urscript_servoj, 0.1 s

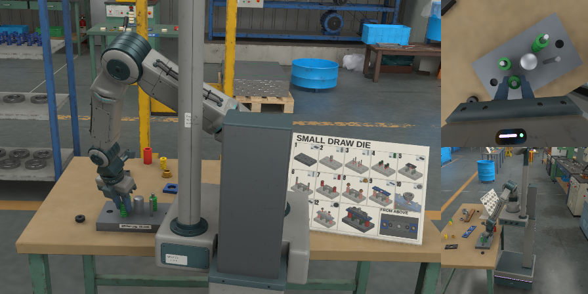R joints -100 52 -28 113 5 21 94, 235 421 63, 33 -10 -94, -31 -95 0, 24. Torso joints 615. Base. Camera -1068 -55 809, 92 13 -37, 15 -99 3
servoj([-1.7377, 0.9147, -0.4870, 1.9756, 0.0938, 0.3691, 1.6382])
rq_move(199)
set_torso([0.615])
set_base([0.000, 0.000, 0.0000])

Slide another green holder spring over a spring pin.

servoj([-1.7370, 0.9188, -0.4858, 1.9744, 0.0947, 0.3665, 1.6388])
rq_move(255)
set_base([0.000, 0.000, 0.0001])
